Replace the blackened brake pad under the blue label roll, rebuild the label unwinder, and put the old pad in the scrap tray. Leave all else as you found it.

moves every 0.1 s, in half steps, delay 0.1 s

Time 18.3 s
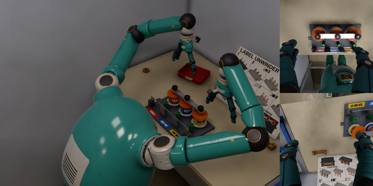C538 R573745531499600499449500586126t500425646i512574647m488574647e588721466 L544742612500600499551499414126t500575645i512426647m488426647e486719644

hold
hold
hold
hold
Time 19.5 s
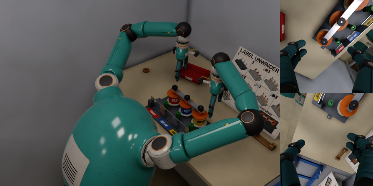C538 R569755548499600500549501587095t500442646i512553647m488553647e584711474 L540755615500600499458499409094t500558646i512447647m488447647e477718647

R486534558502602501500t500508500i500488500m500488500e490490551 L485544510500594500500t500493500i500511500m500511500e485528517
R486532558502600501500t500508500i500488500m500488500e488488553 L485542510500594500500t500492500i500511500m500511500e482528514
R484532558502600501500t500509500i500488500m500488500e485490554 L485544510498594499500t500492500i500512500m500512500e484528514
R484530558500600500500t500509500i500488500m500488500e485490554 L485540510498590501500t500491500i500512500m500512500e481524509
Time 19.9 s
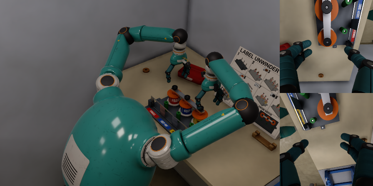C538 R566763561500600500596500529071t500450646i512539647m488539647e582708486 L536765617500600500409500459073t500550646i512460647m488460647e474724651

R486532558499600502500t500509500i500489500m500489500e482492557 L490534508500576500500t500491500i500512500m500512500
R486532556501598502500t500509500i500495500m500495500e481494555 L492526506500558500500t500491500i500505500m500505500
R489528547502584501500t500512500i500496500m500496500e481494545 L495514503500532500500t500489500i500505500m500505500
R490520537500564500500t500512500 Lt500488500
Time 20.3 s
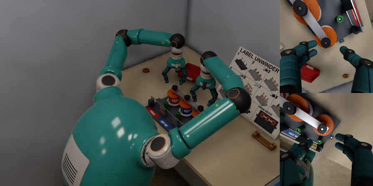C538 R563770573500600500591500458050t500461646i512528647m488528647e579707498 L534772618500600500400500509051t500539646i512471647m488471647e470729653

R495510519500536500500t500504499i500495499m500495499 L500500500t500496499i500505499m500505499
R498504506t500516495i500486496m500486496 Lt500483495i500515496m500515496
Rt500504499i500497499m500497499 Lt500495499i500504499m500504499
Rt500515497i500491498m500491498 Lt500484496i500509498m500509498
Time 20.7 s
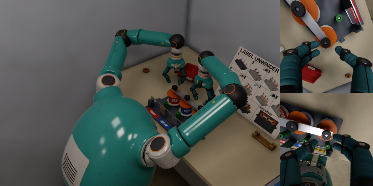C538 R562772577500600500579500438027t500475643i512519645m488519645e576706503 L534772619500600500401500510027t500525644i512480645m488480645e470729653

R500502500500504500500t500496502i500508502m500508502 L500502500500504500500t500504502i500493502m500493502
R498512499500520500500t500495502i500507502m500507502 L502516499500518500500
R499524498500538500500 L505532497499528502500t500501503i500501502m500501502
R499530498502540501500 L504540499499522502500t500497501i500504501m500504501
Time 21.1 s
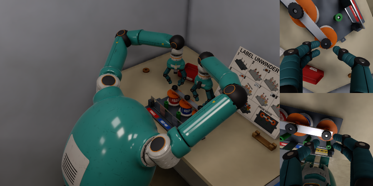C538 R562773577500600500572500431032t500475645i512524646m488524646e576706503 L535774618500600500402500519031t500525645i512477646m488477646e470730653

R501532498502534501500t500503500i500496500m500496500 L502536501t500495500i500505500m500505500
R500532500500520500500t500504500 L498520499t500496499i500503499m500503499
R499530502t500504500i500495500m500495500 L500508500t500493498i500505498m500505498
R500518500t500504500i500495500m500495500 Lt500492497i500505498m500506498
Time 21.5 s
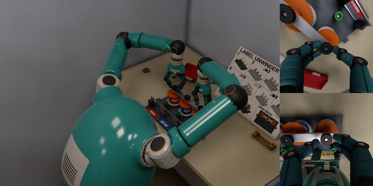C538 R562780576500600500556500417029t500476645i512522646m488522646e577708503 L535780618499600500403499525023t500522646i512482647m488481647e471733654

Rt500504500 Lt500491497i500505498
Rt500504499i500497499m500498499 Lt500490497i500505498m500506498
Rt500518493i500487495m500488495 Lt500490497i500506498m500507498
R501500498500492500500t500529485i500478490m500479490 L502500501500492500500t500489497
R502500499500452500500t500530484i500476490m500479491e502504499 L502500501501452498500t500488496i500507498m500508498
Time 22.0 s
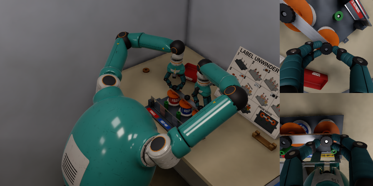C538 R562782576500600500556500417022t500479645i512519646m488517646e577708504 L535780618499600500403499525021t500521645i512483646m488482646e471733654

R502500499501408498500t500530485i500476490m500479492 L502500501501408498500t500487496i500508498
R502498499501386498500t500530485i500475490 L502500501500386500500t500487495m500509497e497486497
R504498499501382498500t500530484i500475489 L502500501502384501500t500486495i500509497m500510496
R504498501501382498500t500529485 L502500501502384501500
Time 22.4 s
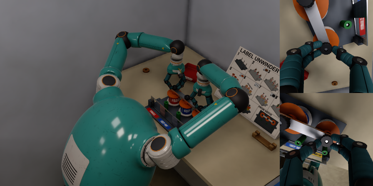C538 R561782576500600500592500461019t500481644i512518646m488515645e579712504 L535780618500600500405500469021t500520645i512483646m488482646e470731653

R502498501501384498500t500528486i500477490m500481492e510522501 L500500500501384498500t500484494i500510496m500511496
R502498501499384498500t500527487i500478491m500482493 L500500500501382498500i500511496m500512496
R502498501500382500500t500526488m500483493 L500500500502382501500t500483493i500512496e499488498
R502498501500382500500 L500500500502384501500t500482493m500513496
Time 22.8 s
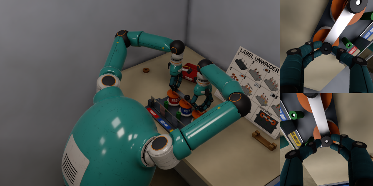C538 R562782576501600500589499546019t500481644i512518646m488515645e582717503 L535780618500600500463500407020t500520645i512483646m488482646e470730653

R502500501501382498500t500525488i500479491m500483493e505516504 L500500500500384500500
R500500500499384498500m500484493 L499500502501384498500t500483493m500514495
R500498500499382498500t500524489 L499500502502382501500m500513495e496490499
R500500500500382500500 L498500499502382501500t500485494i500512496
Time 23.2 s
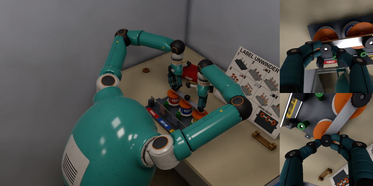C538 R562782576501600500521499598019t500481644i512518646m488516646e583721504 L535780618500600500547500411020t500519645i512483646m488482646e469728653

R498500499500382500500i500480491 L498500499502384501500m500512496
R499500498499382498500e503516503 L498500499500382500500e499488496
R499500498499382498500 L498500499500382500500i500511496
R499498498499382498500 L498500499502382499500
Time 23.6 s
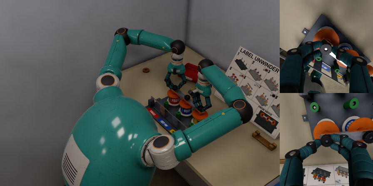C538 R562782577500600501438500579019t500481644i512518646m488516646e585726504 L535780618499600500598500479020t500520645i512483646m488482646e469726652

R499500496499382498500e504514501 L499500498502382501500e497486497
R499500496499380498500 L499500498500382500500
R499500496499380498500 L499500498500382500500
R500500494498382499500e501510502 L499500498502384501500
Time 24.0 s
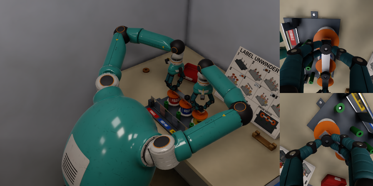C538 R562782577500600501400500502019t500481644i512518646m488516646e586729505 L535780619500600500578500562020t500520645i512483646m488482646e468723651

R502500494499384498500 L501500498502384501500
R502500494499382498500t500525488i500479491m500482493 L501500498502384499500
R504500493499382498500t500519492i500484494m500487495 L501500498502384499500t500488496i500509497m500509497
R504500493499384498500t500507498i500494499m500495499e502510499 L501500498500384500500t500496499i500503499m500503499e497488495
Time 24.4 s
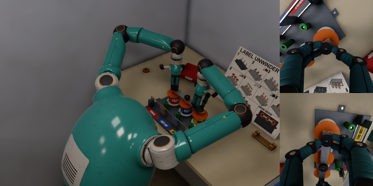C538 R561782577500600501435500424019t500481644i512518646m488516645e586732506 L535780619500600500503500600020t500520645i512483646m488482646e468722651

R504500493499392498500t500499500i500501500m500501500e502506499 L501500498500390500500t500501500i500499500m500499500
R505500495501430498500t500499500i500502500m500503500e503506497 L502500499500430500500t500502500i500498500m500498500
R505500497500474500500t500499499i500504500m500504500 L502500501500476500500t500503500i500497500m500497500
Rt500499499i500505500m500504500 L502500501500496500500t500504500i500496500m500496500
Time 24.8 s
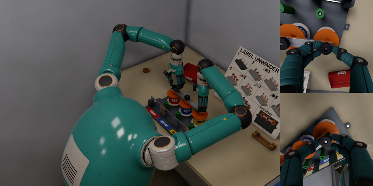C538 R561781577500600501502501400024t500477645i512518646m488518646e586735506 L535780618500600500436500577024t500522646i512482646m488481647e468720650

Rt500499499 Lt500505500i500494500m500495500
Lt500503500m500496500
R500500500501504498500 L500500500500504500500t500501500
R500500500500540500500 L500500500500540500500
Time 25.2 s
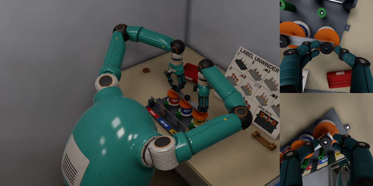C538 R562781576500600500504500400031t500475645i512523646m488521646e587735506 L535780618500600500434500575034t500527646i512476646m488476647e468720650

R500500500500586500500 L500500500500586500500i500499500
R500500500499610502500e497482497 L500500500500610500500
R498500501501614502500t500501500i500501500m500502500 L501502498499616502500
R498498501502616501500t500500501m500503501 L501500498498618501500
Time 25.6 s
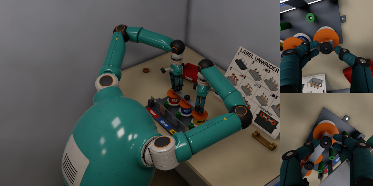C538 R562782576500600500454500411031t500475644i512523646m488521646e586733505 L535780618500600500481500598035t500527646i512475646m488475647e468721651

R498504499499616502500t500499501i500502501 L500502500498618501500
R499498502499616502500m500502501e497482497 L499498502498618499500e498506501
R500500500499616502500m500502500 L500500500500618500500
R498498499500616500500t500499500 L500500500500616500500
